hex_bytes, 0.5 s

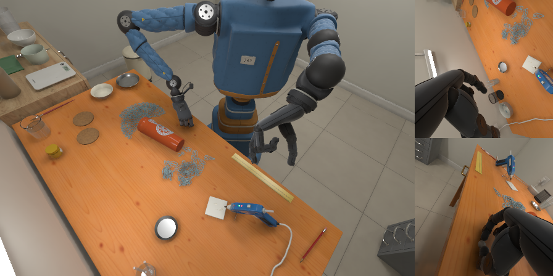R -71 789 662, 0 100 0, 42 0 -91, 2, tips 17 33 107, 25 58 109, 6 44 64, -13 42 57. L 176 407 238, 7 67 -74, 94 -29 -17, 46, tips 17 -4 123, 27 -88 125, 6 -44 74, -13 -40 66. Camera 789, 4 81 59, 100 -5 0

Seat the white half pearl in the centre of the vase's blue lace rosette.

7FD800785800800800FFF80080080080080080080080080080080080080080080080080080084D800800800800800800800800800800800800
